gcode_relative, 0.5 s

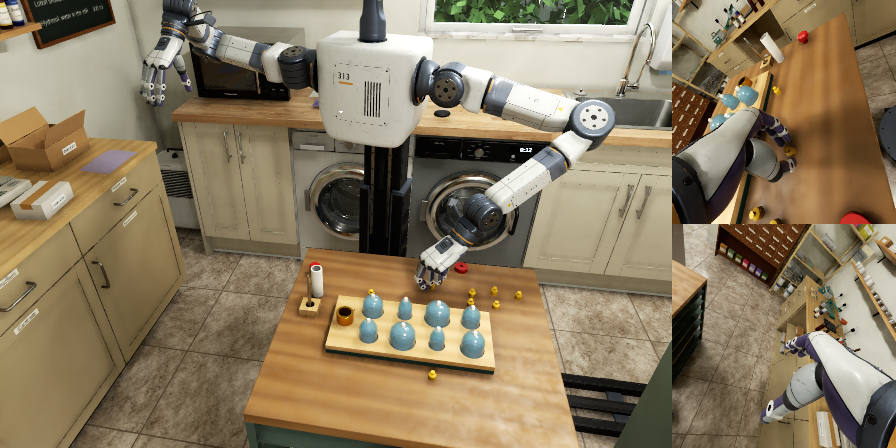R 379 -420 433, 0 0 -100, 100 0 0, 96, tips 15 -12 123, 21 106 124, 4 106 125, -13 107 122, -28 104 102. L 352 292 23, 0 0 -100, -69 73 0, 24, tips 15 -27 124, 23 -67 126, 7 -66 125, -10 -40 66, -21 -39 60. Base. Camera 1286 469 818, -75 -36 -55, -42 91 -2

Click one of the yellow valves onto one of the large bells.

T2 G91 G1 X-0.7 Y1.1 Z-4.7 A-0.2 B0.1 C0.0 S14.7
T2 M100 (thumb) -0.1 -5.2 0.0
T2 M100 (index) 0.0 6.2 0.0
T2 M100 (middle) 0.0 5.2 -0.1
